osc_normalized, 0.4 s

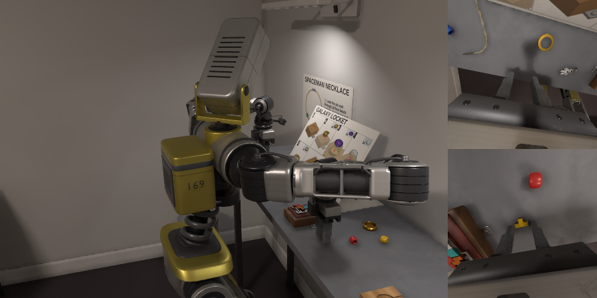R 289 -128 16, 0 0 -100, -15 -99 0, 36. L 302 300 110, 0 0 -100, -9 -100 0, 35. Base. Camera -283 -956 636, 30 89 -33, 94 -33 -4

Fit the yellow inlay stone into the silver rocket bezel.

[0.000, 0.000, 0.000, 0.000, 0.000, 0.000, 0.70, 0.000, 0.000, 0.000, 0.000, 0.000, 0.000, 0.36, 0.000, 0.000, 0.000]
